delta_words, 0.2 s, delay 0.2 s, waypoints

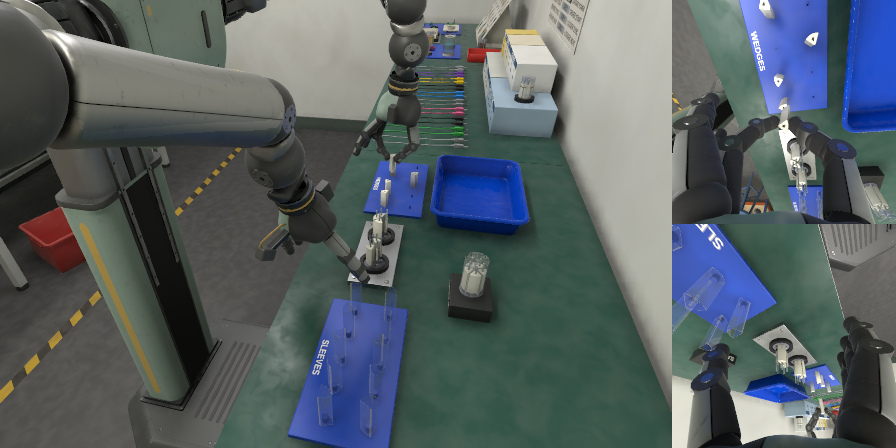R -28 464 562, 24 93 28, -75 0 66, 126, tips 0 -75 145, 23 74 147, 0 74 147, -23 74 147. L 114 434 870, -8 100 6, 88 9 -47, 8, tips 0 13 144, 23 -78 145, 0 -12 145, -23 -78 145. Base. Camera 568, -2 58 81, 100 3 0

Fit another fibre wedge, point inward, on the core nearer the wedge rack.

R right 0 tipnear 1 cw 1i500500500m500500500r500500500 L left 17 up 2 near 96 cw 16 close 8t500495498i500500500m500507497r500500500 B500500500
